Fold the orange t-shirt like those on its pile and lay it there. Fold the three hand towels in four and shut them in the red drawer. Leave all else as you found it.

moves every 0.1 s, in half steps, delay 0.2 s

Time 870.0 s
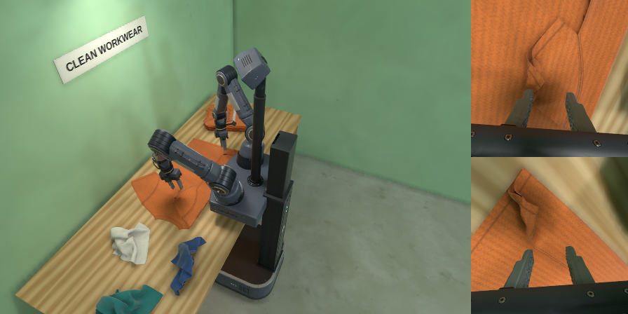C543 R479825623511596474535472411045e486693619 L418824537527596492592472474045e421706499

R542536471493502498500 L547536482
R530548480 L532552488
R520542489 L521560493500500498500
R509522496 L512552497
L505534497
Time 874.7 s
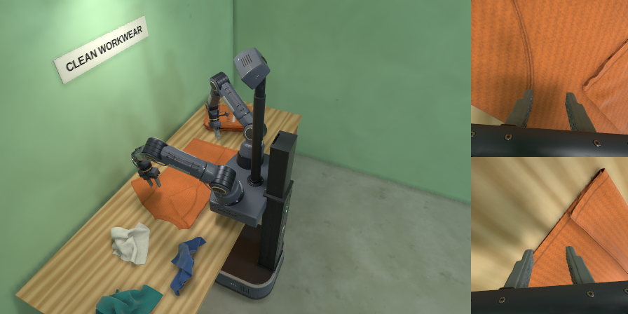C543 R464831660514594469537466414045e475712637 L379831551519598494594480472045e409724507

R413502524523498511500 L422500541505500513500
R410506519521496511500 L424504540505500513500
R408508513521496511500 L428506541504500515500
R415508507519498510500 L436510539503500514500
R427510504517500508500 L446510532503500512500
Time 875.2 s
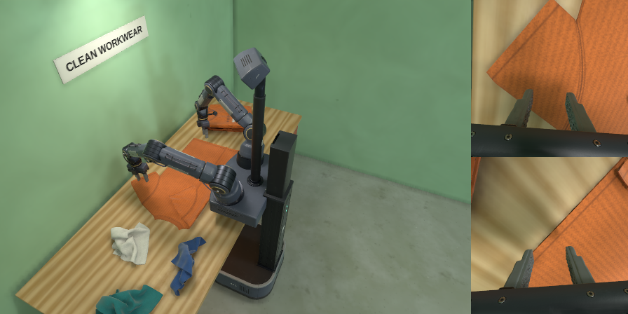C543 R441832667506599488542486410045e468714631 L358831561508600498596492471045e406733515

R441510503514498507500 L459510525502500508500
R459508500510498506500 L471508518501500506500
R479502499 L486504510
hold
hold
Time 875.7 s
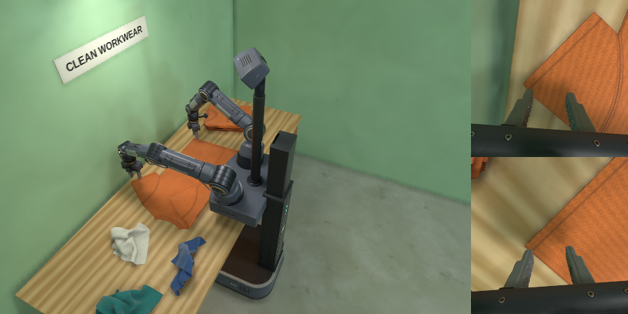C543 R425835668500600500544500410045e461719625 L347834568501600500596499471045e404744524

hold
R502504500 L502506500
R502512500500500500503 L502512500500500502503
R502520500 L502520500
R502524500500500500497 L500524500500500500497
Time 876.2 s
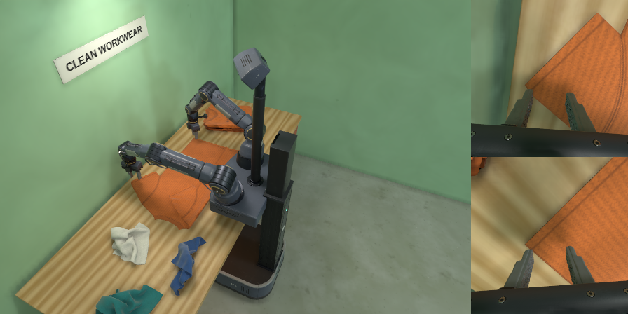C543 R425836668500600500544500410045e460720625 L346835569500600500596500471045e404745524

R502526500 L502528500
R500526500500500500493 L501528498500500500493
R501526498 L501528498
R502526500 L500528498
R504520499 L500520500
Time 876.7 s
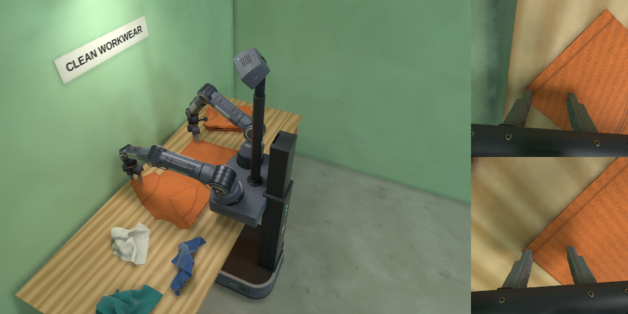C543 R425842668500600500544500410045e458724627 L346842569500600500596500471044e404750525

R502512500 L501512498
L501504498
R501506498
hold
hold
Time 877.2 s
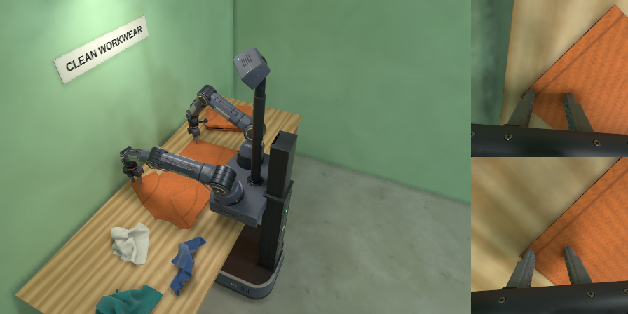C543 R425845668500600500544500410041e457727628 L346845569500600500596500471041e403753526

R501506498500500500494 L502504500500500500494
hold
hold
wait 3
R503506497500500500496 L503504497500500500496
R503506495 L505504497
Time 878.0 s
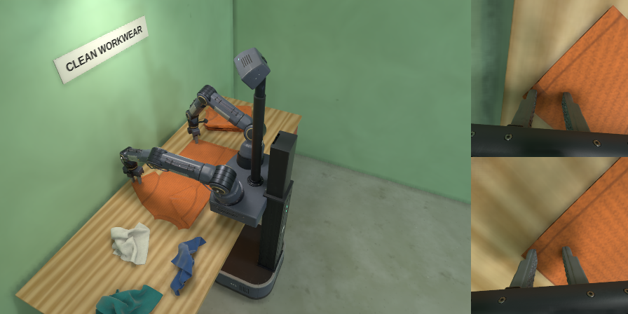C543 R425845668500600500543500410035e457727627 L346845569500600500596500471035e403754526

R505506495500500500495 L507504496500500500495
R504506493 L509504496
R506506492498500500495 L510504498500500500496
R506506490 L510504498
R506506492500500500496 L509504496500500498495
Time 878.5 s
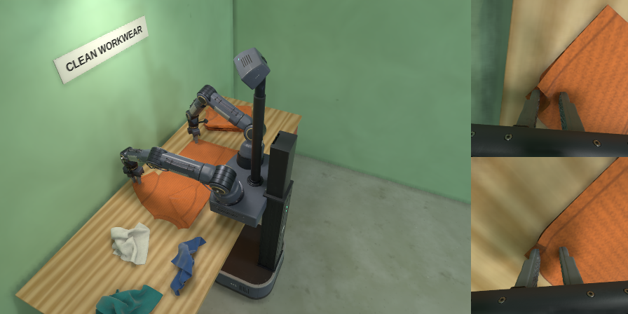C543 R425845667500600501544501410026e457727627 L346845569499600500596501471026e403753526

L509504496
R504506493500500498495 L509504496500500500496
R506506490
R506506492498500500497 L510504498498500500496
R506506490 L510504498
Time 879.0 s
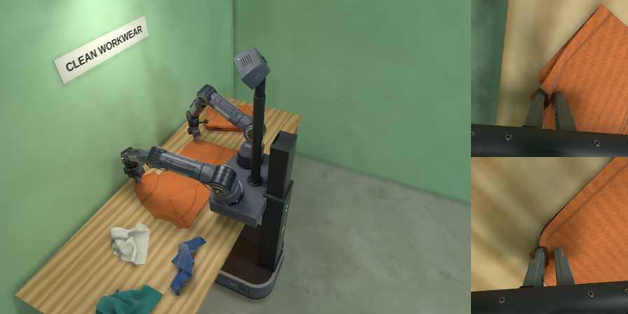C543 R426845666500600501544501410013e457726627 L348845568500600501596501471014e403751525

R506506492500500500497 L510504498500500498497
R506506490500500498500 L509504496
R506506492500500498495 L509504496500500498495
R506506490 L509504496
L509504496
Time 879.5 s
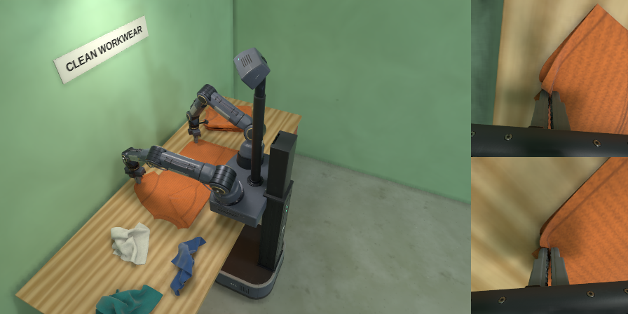C543 R426845665500600501544501410004e457725626 L349845568500600500596500472003e403750524

R506506492 L509504496
R506506492 L509504496
hold
hold
hold
